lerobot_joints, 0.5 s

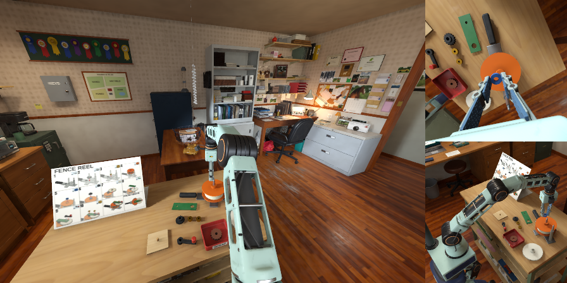R joints 22 47 13 58 -10 76 103, 637 -172 175, 0 0 -100, 91 -41 0, 29. Torso joints 330. Camera 5 98 683, 84 -37 -39, -40 -92 0
{"j1.pos": 22.3, "j2.pos": 46.9, "j3.pos": 13.0, "j4.pos": 57.9, "j5.pos": -9.6, "j6.pos": 76.3, "j7.pos": 103.5, "grip.pos": 21, "t1.pos": 330.1}

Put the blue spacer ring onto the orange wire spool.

{"j1.pos": 23.5, "j2.pos": 48.7, "j3.pos": 13.3, "j4.pos": 56.0, "j5.pos": -10.3, "j6.pos": 76.3, "j7.pos": 102.3, "grip.pos": 13, "t1.pos": 330.2}
